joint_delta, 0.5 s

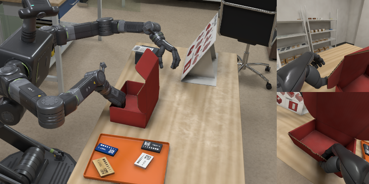R joints 106 44 -94 120 66 -62 88, 486 -52 37, -15 37 -92, 99 7 -14, 0, tips 17 44 123, 20 57 126, 3 55 126, -13 52 121, -27 49 109. L joints 103 39 -77 69 108 -45 15, 703 130 174, 3 -61 -79, -94 26 -23, 41, tips 13 -19 124, 21 -75 126, 4 -75 125, -13 -76 121, -27 -78 109. Torso joints 155. Base. Camera 757 -1479 1017, -10 84 -53, 99 14 4

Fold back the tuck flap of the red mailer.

R497497498496503501499500t502537476i499482493m501493497r501494497l500500500 L504559481637442532607501t502500501i500500499r500501500l501501500 B500500500
